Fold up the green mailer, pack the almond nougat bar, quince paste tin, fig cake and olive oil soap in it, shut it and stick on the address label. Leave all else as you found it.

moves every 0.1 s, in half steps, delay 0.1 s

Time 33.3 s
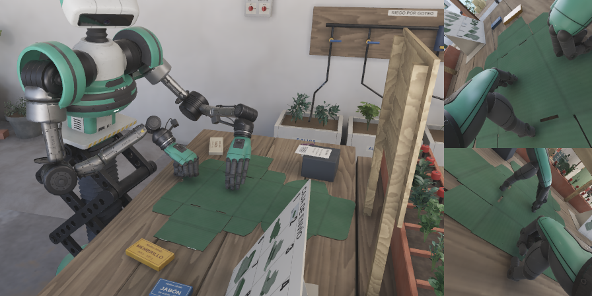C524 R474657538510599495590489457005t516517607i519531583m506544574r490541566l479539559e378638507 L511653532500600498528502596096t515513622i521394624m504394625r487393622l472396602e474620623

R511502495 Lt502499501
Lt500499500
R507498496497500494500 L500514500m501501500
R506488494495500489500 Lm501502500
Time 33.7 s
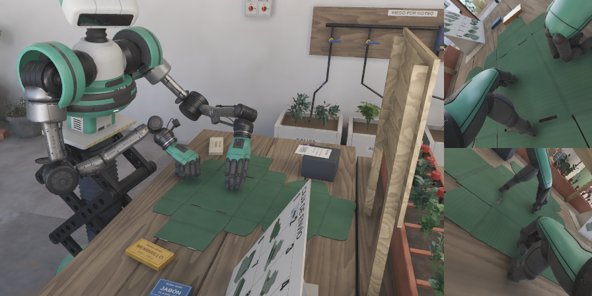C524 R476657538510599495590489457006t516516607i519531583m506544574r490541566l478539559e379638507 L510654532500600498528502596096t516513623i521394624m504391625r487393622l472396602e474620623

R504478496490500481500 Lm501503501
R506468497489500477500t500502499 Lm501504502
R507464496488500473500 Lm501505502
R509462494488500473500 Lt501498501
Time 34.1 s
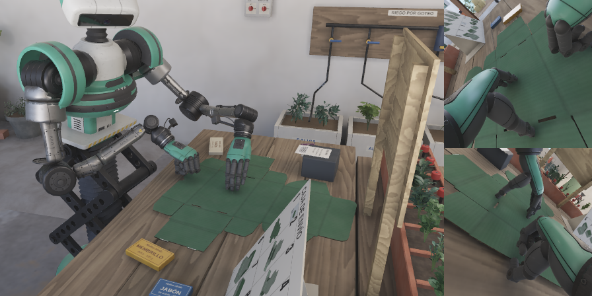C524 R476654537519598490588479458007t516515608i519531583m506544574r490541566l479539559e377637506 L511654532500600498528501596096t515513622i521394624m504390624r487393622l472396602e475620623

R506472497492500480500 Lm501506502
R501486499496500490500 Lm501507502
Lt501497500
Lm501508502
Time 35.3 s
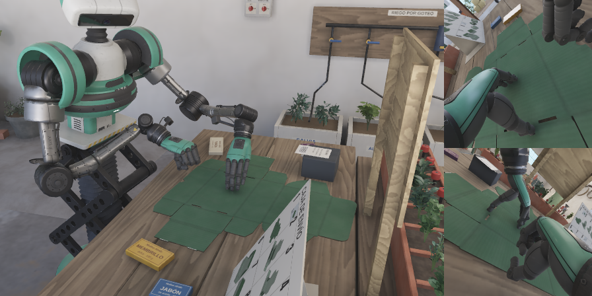C524 R478647536535592483583462460005t516517607i519531583m506544574r490541566l479539559e375637504 L511654532500600498529502596096t516510623i521394624m504392625r487393622l472396602e475620623

Lm501512502
hold
Lt500498500m501512502
Lm501512502
hold
Lm501513502
hold
hold
hold
Lm501514502
hold
hold
Lm501514502
hold
hold
Lm501514502
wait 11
Lm501515502
Lt499498501
hold
hold
hold
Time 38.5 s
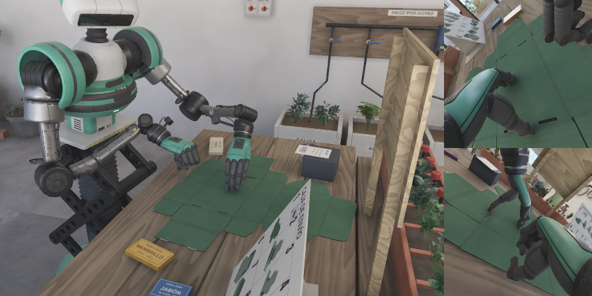C524 R478647536535592483583462460005t516517607i519531583m506544574r490541566l479539559e375637504 L510653531500600498529502596096t515510623i521394624m504394625r487393622l472396602e475620623

Lm501513502
hold
Lt500498500m501512502
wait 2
Lt500498501
Lm501512502
Lm501511502
L500512506
L500510503
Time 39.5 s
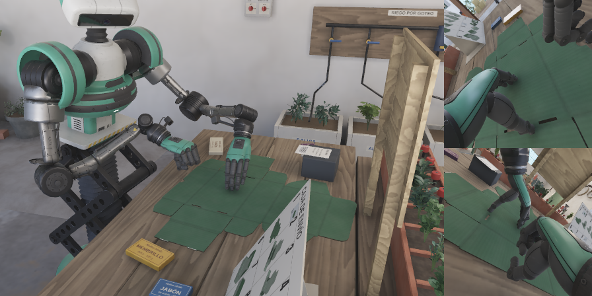C524 R478647536535592483583462460005t516517607i519531583m506544574r490541566l479539559e375637504 L510653532500600498529502596096t515509623i521394624m504395625r487393622l472396602e475620623

L500508503t500499500
L500508503
Lm500509502
R501500501 Lt500503500
Lt500504500
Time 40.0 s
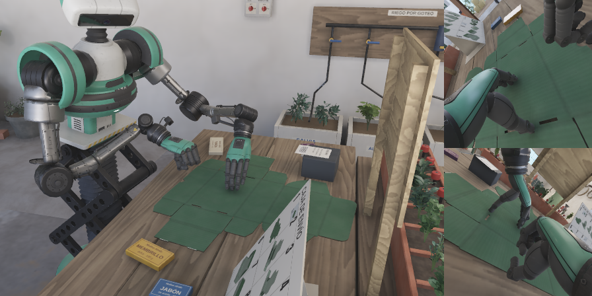C524 R478647536534592483583462460005t516517607i519531583m506544574r490541566l479539559e375637504 L510653531500600498529502596096t515508624i521394624m504396626r487393622l472396602e475620622

Lt500503499m500508501
Lm500507501
Lt500501500 B497504495
Lm500506501 B490511484
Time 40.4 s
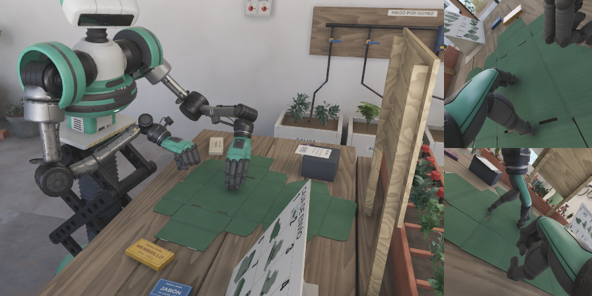C524 R478647536534592483583462460005t516517607i519531583m506544574r490541566l479539559e375637504 L510653531500600498529502596096t515511623i521394624m504396626r487393622l472396602e475620622

R500500503 B483520472
Re504498493 Lm503502501 B478528462
Lm503501501 B474534455
Lm503500501 B471536451
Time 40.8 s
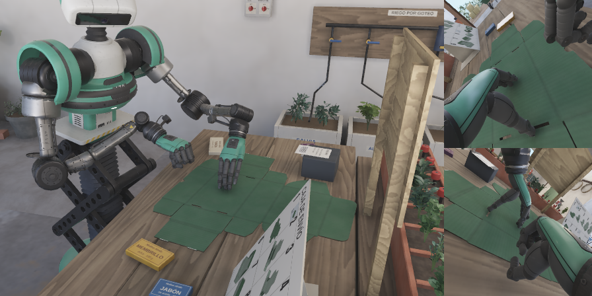C524 R472647540533592481579462453005t516517607i519531583m506544574r490541566l479539559e369637514 L504653533500600498536501593096t515512623i521394624m503398626r487393622l472396602e476619626

Lm503500501 B471537451
Lm504499501 B473535453
Lm504499500 B476530459
Lm503499500 B481522469
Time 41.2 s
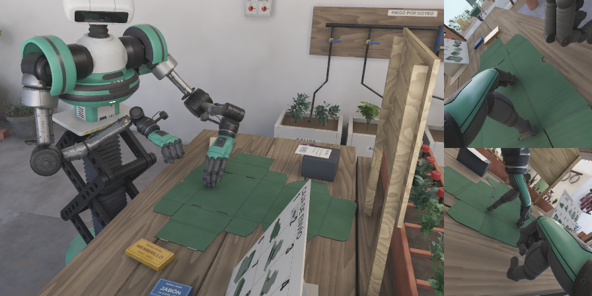C524 R463647548530592476572462442005t516517607i519531583m506544574r490541566l478539559e357637536 L494653536500600498549501587096t515512623i521394624m504396626r487393622l472396602e479619632

Lm502499500 B488514481
hold
L497508497
hold
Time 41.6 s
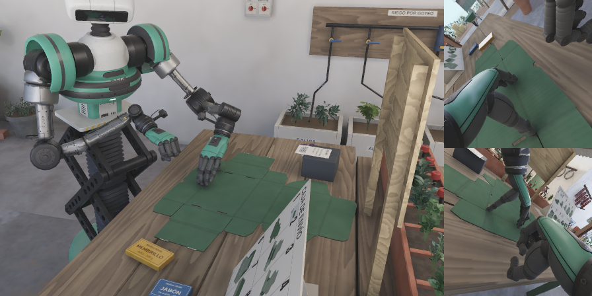C524 R460647551529592474569462439005t516517607i519531583m506544574r490541566l478539559e353637546 L491653538500600499553501585096t515512623i521394624m505395625r487393622l472396602e480619635

hold
Lm500497500
Lm500497500
Lm500497500
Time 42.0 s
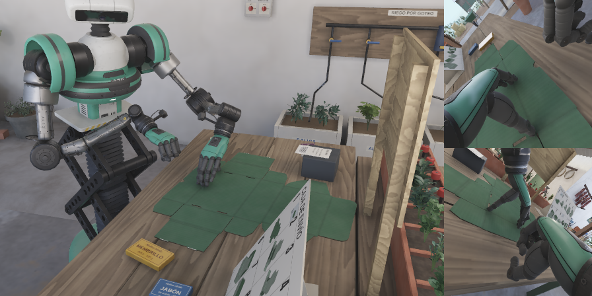C524 R460647551529592475569462439005t516517607i519531583m506544574r490541566l479539559e353637546 L491653538500600499553501585096t515512623i521394624m505395625r487393622l472396602e480619635

hold
Lm499497500
hold
Ri500500505 L500500500500500500500m499496500
Ri500501506
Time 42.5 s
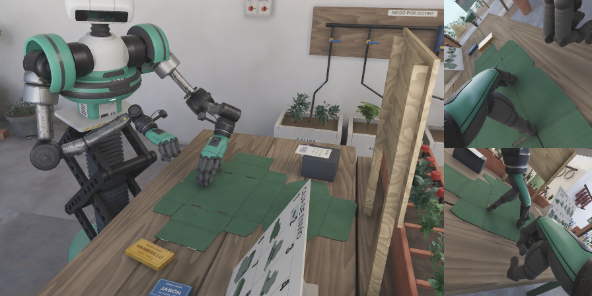C524 R460647551529592475570462439005t516517607i519531583m506544574r490541566l479539559e353637546 L490653538500600499553501585096t515512623i521394624m504395625r487393622l472396602e480619635

Ri501506510
Ri501506510 Lm500501500
Ri501507510 Lm500502500
Ri501508509
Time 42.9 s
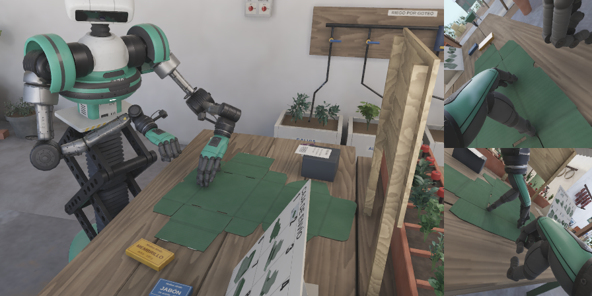C524 R460648551529592475570462439008t516517607i520537596m506544574r490541566l479539559e353637546 L491653538500600499553501585096t515512623i521394624m504392625r487393622l472396602e480620635

Ri500509509
Ri499510508
Ri499510508 Lm500501500
Ri500511507
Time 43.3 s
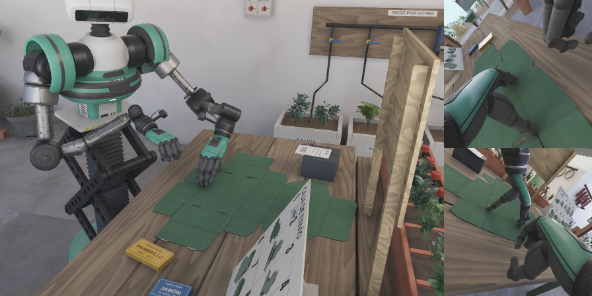C524 R460648551529592475570462439013t516517607i520548607m506544574r490541566l478539559e353637546 L491653538500600499553501585096t515512623i521394624m504393625r487393622l472396602e480620635

Ri500512506
Ri500512506
Ri500510505
Ri500507504
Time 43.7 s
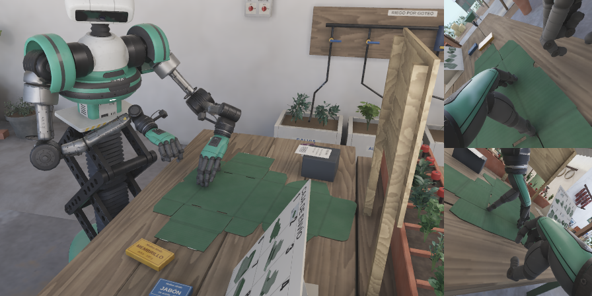C524 R460648551529592475570462439021t516517607i520563616m506544574r490541566l479539559e353637546 L491653538500600499553501585096t515512623i521394624m504393625r487393622l472396602e480620635

Ri500506503
Ri500505503
R499498501i500504503
Ri500504502
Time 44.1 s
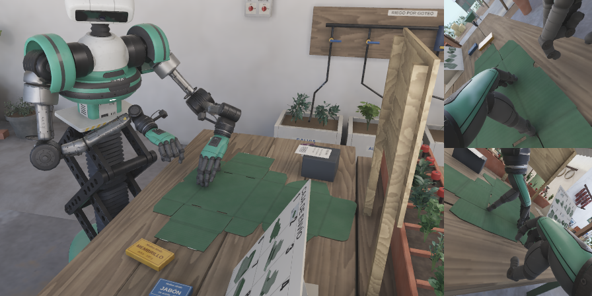C524 R460647551529592475570462439025t516517607i520572621m506544574r490541566l479539559e353637546 L491653538500600499553501585096t515512623i521394624m504393625r487393622l472396602e480620635

Ri500504502
Ri500505502
Ri500504502
R500498492i500504502 L501492501500498500500
R506496466503496503500i500504502 L507470507500494500500
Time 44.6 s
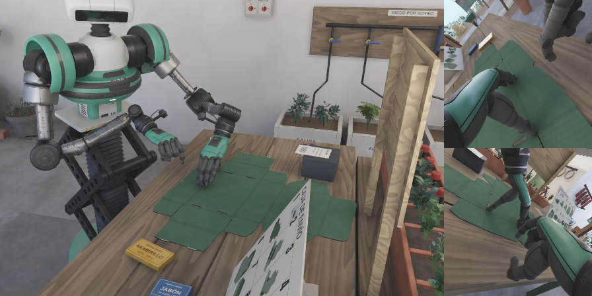C524 R460647551529592475570462439028t516517607i520577623m506544574r490541566l478539559e353637546 L491653538500600499553501585096t515512623i521394624m504393625r487393622l472396602e480620635

R510494441503490506500i500505501 L517456514501488499500
R508494428504488507500i500505501 L527466516501478499500
R510494427504490507500i500505501 L532486516503470500500
R511492428506490506500i500504501 L536496520504466499500
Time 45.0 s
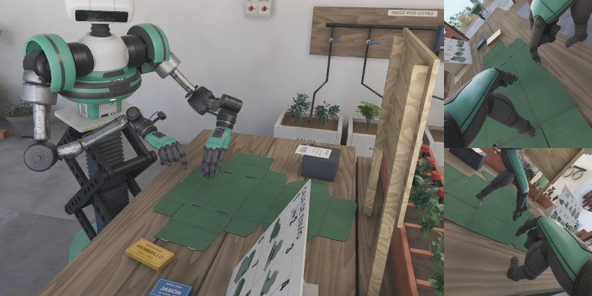C524 R462647539526594479575466443032t516517606i520584626m506544574r490541566l479539559e352635540 L495647540500600500543500590096t515512623i521394624m504394625r487393622l472396602e482618637

R511490428506490506500i500504501 L536496520504466499500
R510492427504490507500i500505500e501476446 L534496520504466499500
R508492425504490507500i501505500 L535496519503466500500
R508490425504490507500i501505500 L534498518501466499500
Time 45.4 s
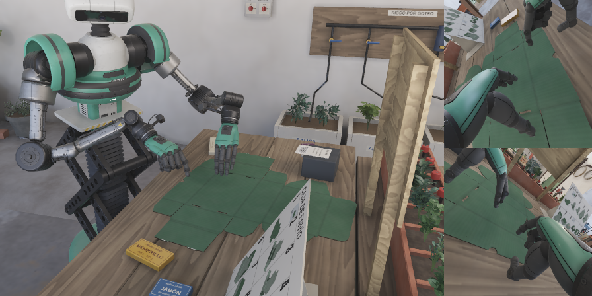C524 R464645526523596483580471447034t516517606i520590627m506544574r490541566l478539559e352631530 L501646544501600502522498598096t515512623i521394624m504394625r487393622l472396602e482618642

R508492428504490507500i500504500 L535496516503466497500
R513492430506490506500i500504500 L536494518504466499500
R513492430506490506500i500505499 L536494518504466499500
R511492431504490507500i500505499 L536496520504466499500
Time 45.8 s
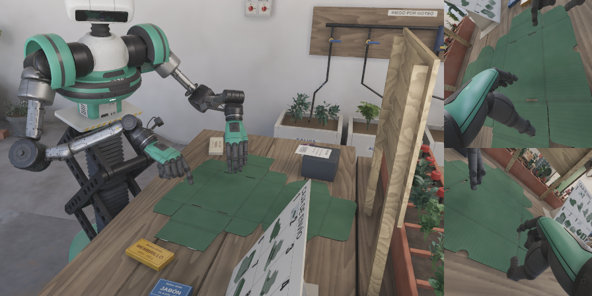C524 R466644509519598489585478453038t516517606i521597626m506544574r490541566l479539559e353626520 L510645548500600505494495600096t515512623i521394624m504394625r487393622l472396602e482618645

R513496432504490507500i500505499 L536496520504466499500
R522498434504490507500 L536494520503466497500
R531502437504492507500i500504499 L536494518503466497500
R538502438503492506500i500503499 L536496518504466499500
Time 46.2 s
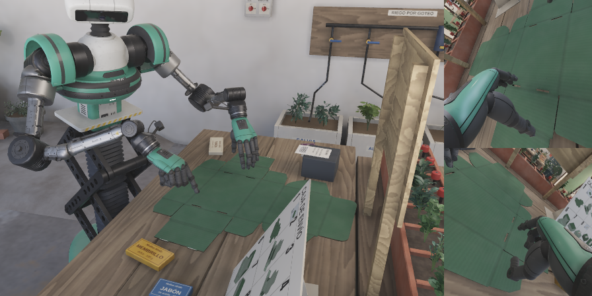C524 R470643495514599493590484459041t516517606i521603625m506544574r490541566l479539559e357621513 L517644553500600507469493595096t515512623i521394624m504394625r487393622l472396602e482618647

R539504440501492507500 L535498519504466499500
R538504438503494509500 L534496518503466497500
R536502440503494509500 L534496518503466497500
R535502438503492509500 L535496519504466499500
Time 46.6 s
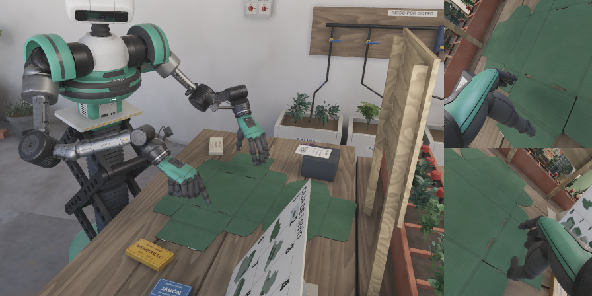C524 R477644482508600496592491463042t516517606i521605624m506544574r490541566l479539559e368616509 L525644556499600509447492584096t515512623i521394624m504394625r487393622l472396602e482618647

R535502438501492507500 L535496519504466499500
R537504437503494506500 L535496519504466499500
R535508441503494506500 L532500516501468499500
R525516457501496504500 L527512513501476499500
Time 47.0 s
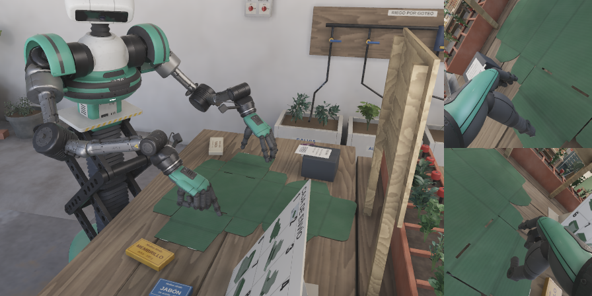C524 R485645469503600499595497468042t516517606i521605624m506544574r490541566l478539559e381609507 L532643560497599511428490568096t515512623i521394624m504394625r487393622l472396602e483618646

R513524473500498503500 L518524510501486499500
R506532483499500501500 L508536506501494499500
R504528490 L504538501
R501518496 L500524500
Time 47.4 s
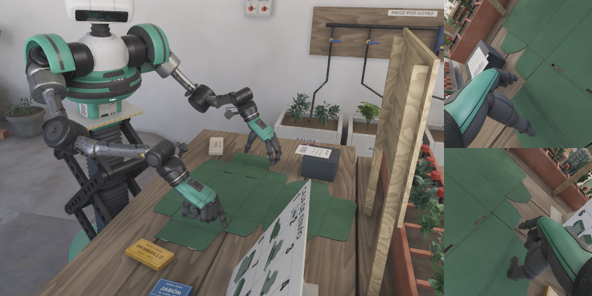C524 R488651464500600500595500470042t516517606i521605624m506544574r490541566l478539559e389604507 L536649562496599512421490561096t515512623i521394624m504394625r487393622l472396602e482619645

L500506500500500500500
hold
hold
hold
R499506501 L499506501
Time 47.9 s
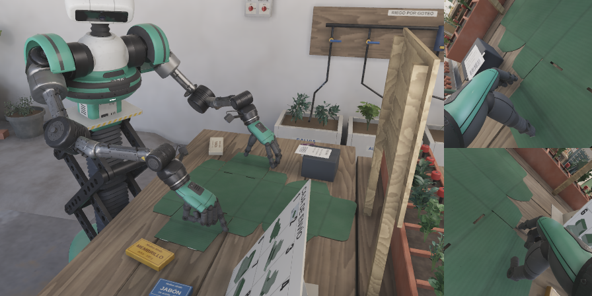C524 R488652463501600500595499469042t516517606i521605624m506544574r490541566l478539559e389605508 L536651562496599512421490561096t515512623i521394624m504394625r487393622l472396602e481619646

R499512501 L497512500
R500510500 L497510500
R500504500 L497504500
R497500503 L493500501
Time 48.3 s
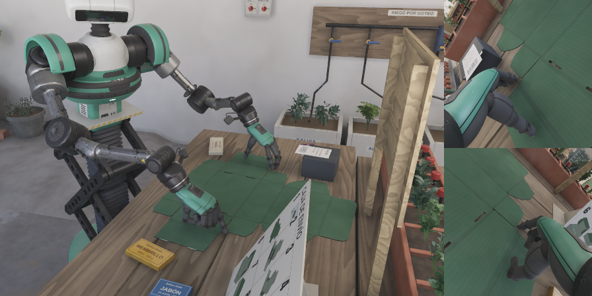C524 R488654463501600500595499469042t516517606i521605624m506544574r490541566l478539559e389605508 L535652562496599512421490561096t515512623i521394624m504394625r487393622l472396602e481620646

R490500507 L490500501
R480500508500502500500 L487500498500502500500
R472500508500506500500 L486498497500504500500
R469500508500506500500 L487498496500506500500
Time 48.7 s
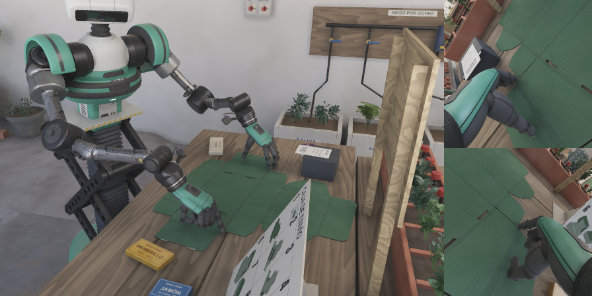C524 R485654465501600499595499468042t516517606i521606624m506544574r490541566l478539559e387607508 L533653562497599512422490562096t515512623i521394624m504393625r487393622l472396602e480620646

R467500509500506500500 L489498497500508500500
R469500511501506501500i501499501 L489500497500508500500
R469500511501506501500i501498501 L489500497500506500500
R469500511500506500500i501497501 L490500498500506500500
